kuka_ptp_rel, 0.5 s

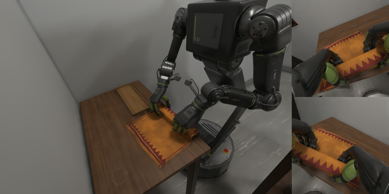R joints 14 12 -47 115 4 -78 53, 390 32 31, -4 31 -95, 99 11 -1, 45, tips 15 1 124, 21 60 126, 4 61 125, -13 60 123, -28 90 109. L joints -10 14 -9 129 13 -76 29, 376 152 32, 2 -31 -95, -100 -10 1, 44, tips 15 -3 124, 21 -62 125, 4 -62 126, -13 -61 123, -28 -61 110. Torso joints 450. Base. Camera 652 504 549, -29 -75 -60, -88 45 -14

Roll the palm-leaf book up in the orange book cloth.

R: PTP_REL {A1 4.71, A2 0.29, A3 -0.83, A4 3.10, A5 2.99, A6 -5.82, A7 2.04}
R: GRIP(29.9)
L: PTP_REL {A1 3.80, A2 0.04, A3 0.45, A4 3.62, A5 0.95, A6 -6.94, A7 1.06}
L: GRIP(29.4)
L: SET_ring({ring_x 0.1, ring_y -1.3, ring_z 0.1})
SET_torso({t1 -1.1})
